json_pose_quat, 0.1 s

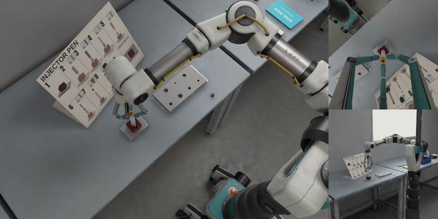R 578 129 152, 0 0 -100, 95 30 0, 26, tips 0 -19 199, 17 10 200, -17 10 200. Base. Camera 189 381 1208, 27 -30 -92, -75 -67 0
{"arm": {"position": [0.578, 0.129, 0.152], "rotation": [0.000, -0.592, -0.806, -0.002], "gripper": 0.026, "thumb": [0.000, -0.019, 0.199], "index": [0.017, 0.010, 0.200], "middle": [-0.017, 0.010, 0.200]}, "base": [0.000, 0.000, 0.000]}

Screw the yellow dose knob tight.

{"arm": {"position": [0.578, 0.130, 0.152], "rotation": [0.001, -0.324, -0.946, -0.002]}}
